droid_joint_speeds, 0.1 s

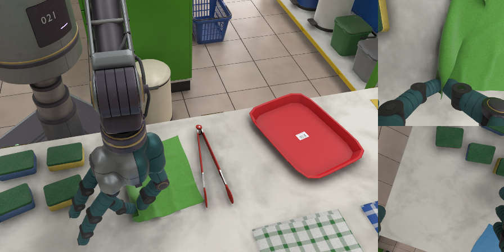R joints 43 26 3 97 -23 46 -96, 523 -663 276, 0 0 -100, 34 94 0, 202, tips 0 -119 232, 37 116 235, 0 116 235, -37 116 235. L joints -26 100 21 28 -42 68 -78, 755 -343 54, -2 -2 -100, 55 83 -3, 0, tips 0 16 232, 37 -137 227, 0 -10 236, -37 -133 229. Torso joints 237. Camera 1102 -658 797, -37 58 -72, 85 53 0

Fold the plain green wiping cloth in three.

[0.00, 0.00, 0.00, 0.00, 0.00, 0.00, 0.00, 0.00, 0.000, 0.000, 0.000, 0.000, 0.000, 0.000, 0.000, 0.000, 0.000, 0.000, 0.000, 0.000, 0.10, -0.19, -0.07, 0.35, -0.04, -0.23, 0.15, 1.00, 0.000, 0.000, 0.000, 0.000, -0.024, -0.018, 0.000, 0.000, 0.000, 0.000, 0.022, 0.010, 0.000]
